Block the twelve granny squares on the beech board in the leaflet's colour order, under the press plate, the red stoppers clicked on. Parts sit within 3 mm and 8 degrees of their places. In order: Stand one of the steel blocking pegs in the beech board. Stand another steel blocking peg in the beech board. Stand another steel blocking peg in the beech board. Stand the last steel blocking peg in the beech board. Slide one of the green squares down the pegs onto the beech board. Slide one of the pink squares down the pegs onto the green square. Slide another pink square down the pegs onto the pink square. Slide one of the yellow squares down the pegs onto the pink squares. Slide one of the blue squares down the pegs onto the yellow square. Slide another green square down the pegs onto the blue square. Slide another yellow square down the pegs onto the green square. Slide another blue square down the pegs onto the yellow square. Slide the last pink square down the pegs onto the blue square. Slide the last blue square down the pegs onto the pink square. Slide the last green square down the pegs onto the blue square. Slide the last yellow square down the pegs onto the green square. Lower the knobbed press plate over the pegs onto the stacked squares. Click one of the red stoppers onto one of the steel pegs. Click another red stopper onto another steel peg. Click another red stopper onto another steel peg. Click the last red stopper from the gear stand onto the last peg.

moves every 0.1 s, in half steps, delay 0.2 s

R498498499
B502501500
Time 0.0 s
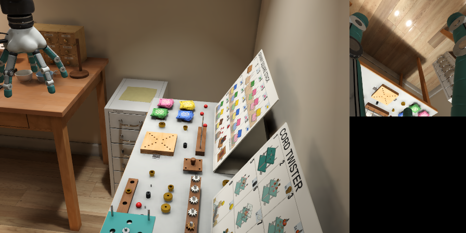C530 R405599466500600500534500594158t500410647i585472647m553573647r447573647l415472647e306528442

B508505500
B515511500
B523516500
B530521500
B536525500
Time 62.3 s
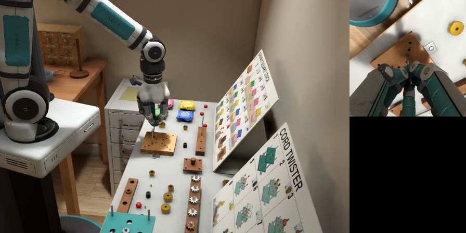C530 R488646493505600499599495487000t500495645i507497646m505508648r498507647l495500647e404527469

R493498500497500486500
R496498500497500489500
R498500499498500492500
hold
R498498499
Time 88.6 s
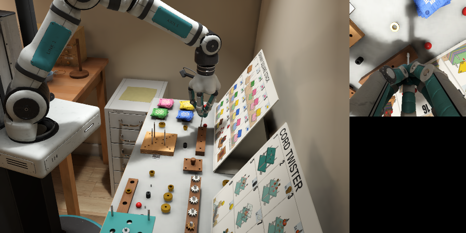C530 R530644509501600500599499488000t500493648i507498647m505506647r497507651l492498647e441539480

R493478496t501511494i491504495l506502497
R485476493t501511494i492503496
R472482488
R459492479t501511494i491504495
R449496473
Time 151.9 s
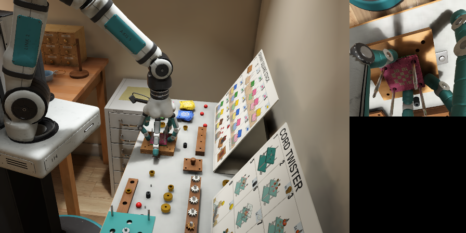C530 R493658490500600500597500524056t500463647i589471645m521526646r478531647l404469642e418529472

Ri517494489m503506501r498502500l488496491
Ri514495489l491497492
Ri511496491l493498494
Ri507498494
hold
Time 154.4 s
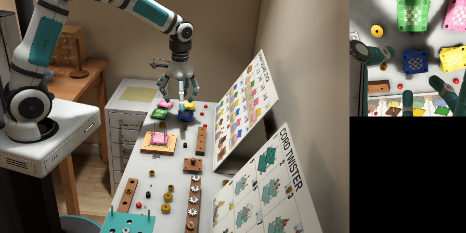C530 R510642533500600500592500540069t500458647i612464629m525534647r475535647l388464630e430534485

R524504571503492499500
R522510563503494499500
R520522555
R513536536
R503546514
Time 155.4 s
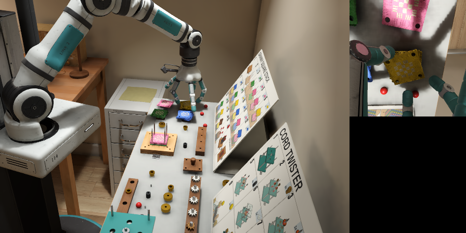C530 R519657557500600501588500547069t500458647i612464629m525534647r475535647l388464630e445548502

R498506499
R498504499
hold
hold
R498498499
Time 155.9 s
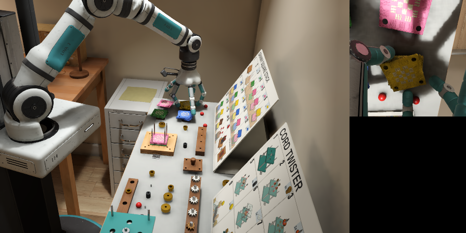C530 R519660557500600501588499547069t500458647i612464629m525534647r475535647l388464630e446549502

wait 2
R498496499
Rt500502500m498498500r501498500
Rt500505500m496496500r503496500
R498496499r503496500
Rt500505500m497495500r503496500
Rt500505500m497495500r503496500
Rt500505500m497495500r503496500
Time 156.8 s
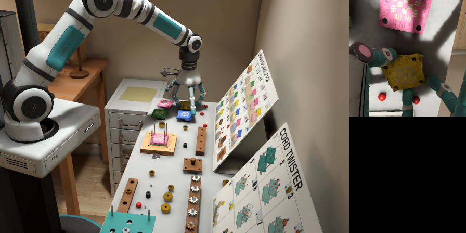C530 R519660557500600501588499547059t500463647i612464629m522530647r477531647l388464630e446549502

Rt500501500m499499500r501499500
Rt500504498i499500501m497497498r503497498l500499499
Rt500508497i496501504m496494497r505494497l502500502
R498496499t500511496i494502505m494493496r506492496l505502505
R498492499i494502505l506502505
R498488499i494502505r505492497l507502506
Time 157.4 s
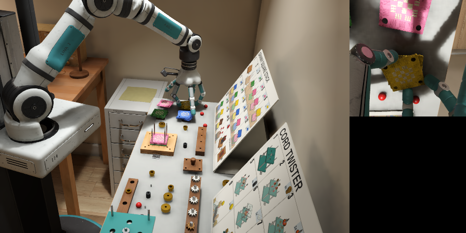C530 R519659557500600501588499547054t500465646i610464632m520527646r479529646l391464633e446549502

R497484498i494502505m495494498l505502504
R497480498i494502504l503501502
R497478498i494502504m496495498r506492497
R497472498i494502504l502500501
R497464498i493502504l503501502
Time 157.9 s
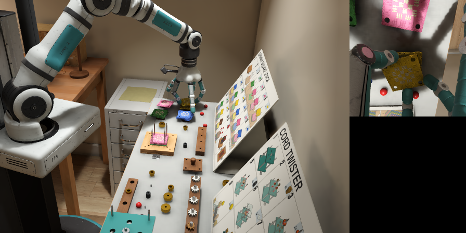C530 R519656557500600501588499547053t500465646i601467639m519526646r479529646l399467639e445548502

R498452496
R495448490i495502503l504501502
R486454470500502500500i495502502
R478466449499506502500
R472478435499508502500i496501501l503501502
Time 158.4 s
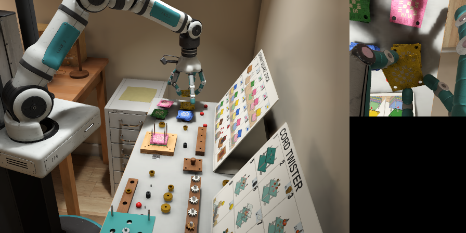C530 R518645555501600501588499547053t500465646i593470643m519526646r479529646l403468642e442545499

R470486427500510500500r505492497l504502502
R469488422500512500500
R469488417500514500500
R468490414498514499500t500510496l502501501
R468492412497514501500
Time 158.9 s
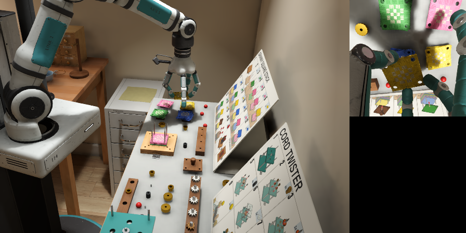C530 R511640536500600501592499538053t500465646i589471645m519526646r478529646l408470644e432536488

R468494414499514502500
R471494418500512500500
R470492420500512500500
R468492419499512502500
R469496424
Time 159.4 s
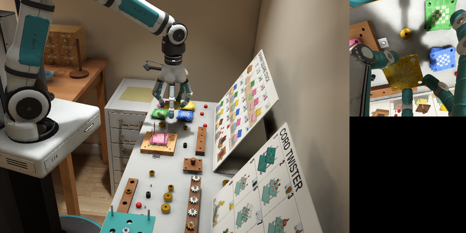C530 R502639511501600501597499525052t500466646i589471645m519526646r478529646l410471645e418529475

R472500431
R474504439498502499500
R476508447
R481508455m495496499r506492497l501500500
R486508465
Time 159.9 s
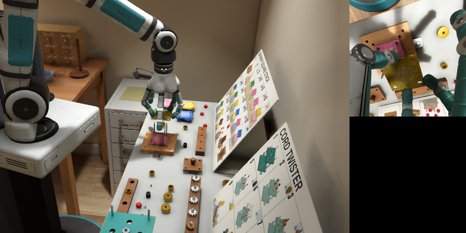C530 R495640494501600501598499521052t500466646i589471645m519526646r478529646l410471645e408527470

R491508480
R497506493
R498506499
R498504499
hold
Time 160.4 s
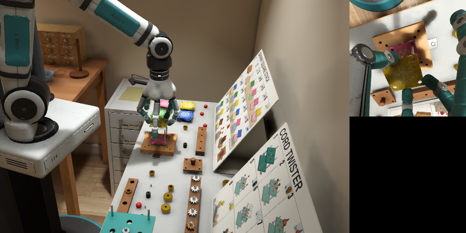C530 R493642489500600500598499521052t500466646i589471645m519527647r478529646l411471645e407527469

hold
hold
R500500500501496506500
R502502501501494510500
R502504501500496507500
R500504500
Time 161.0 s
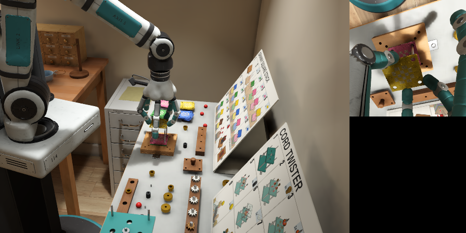C530 R493643489497600501597503524052t500466646i589471645m519527647r478529646l411471645e410527470

R497504498t500505499m497494498r504496499
R497504498m498495498r503498500
R498496499t500494504i524492484m502500502r498503503l476492484
Rt500497504m503504502r500501503
Rt500498503m503504502r500500502
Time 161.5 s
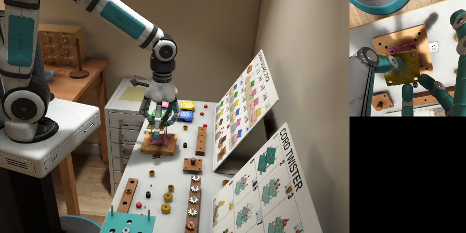C530 R493643489496600501597504524033t500476643i589471645m515520644r485520644l411471645e411527470

R498500499t500502501r502498501
Rt500504500i503499498r503496500
Rt500505500r503496500
Rt500504500r503496500
Rt500499500r503496500
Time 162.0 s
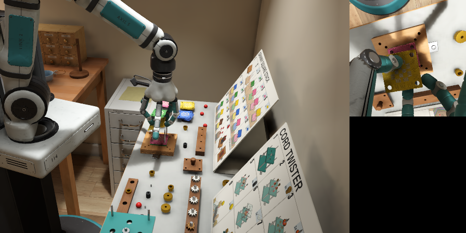C530 R493643489496600501597504524036t500476646i614463628m517524646r486519647l387463629e411527470

Rr503496500
Rr503496500
Rr503496500
Rr503496500
Rr503495500
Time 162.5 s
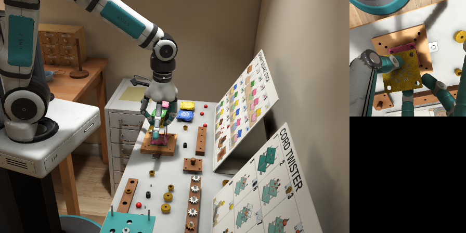C530 R493643489496600501597504524032t500475646i613463629m517524646r489515647l387463629e411527470

Rr503495500
Rr503495499
Rr504495499
Rr504495501
Rr504495502
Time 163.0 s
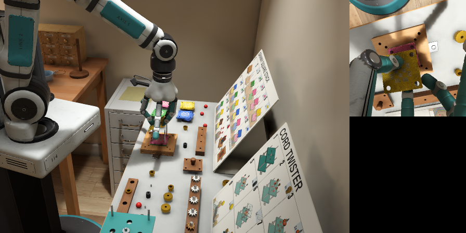C530 R493643489496600501597504524027t500475646i613463629m517524646r494508647l387463629e411527470

Rt500502500m499499500r503496501
Rt500506498i498501502m497496498r503496495l502500501
Rt500510496i495502505m495493497r504495492l505502504
R501498498t500505498i493502506m497496499r501499496l506502505
Rt500504499i493502506l506502505
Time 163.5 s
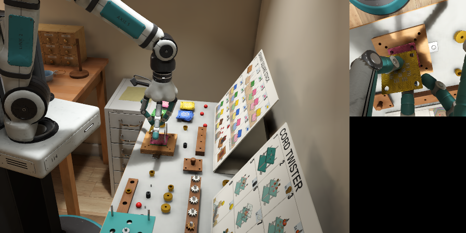C530 R493643489496600501597504524019t500477646i612464630m516522646r499502646l389464630e411527470

R503496499t500503499i494502505m499499500r500499500l506502505
Rt500504498i494502505m498498499r502497498l506502505
R503496499t500506498m498497499r503495497l506502504
Rt500506497m498497498r503494496l506502504
R503496499t500506498m498497499r503495497l506502504
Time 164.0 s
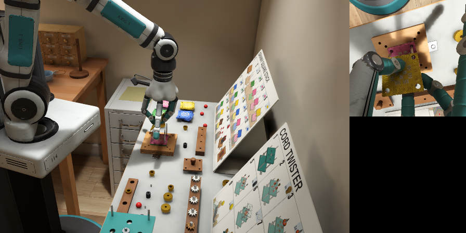C530 R494643490495600501597504524013t500481645i602467638m513517644r499502644l398467638e411528470

Ri499501501r504494497l507502504
R502498497r504494498l507502504
Rt500506497i499500501r504493498
R501498498t500507497m499499500r505493498l504501502
Rl503501501
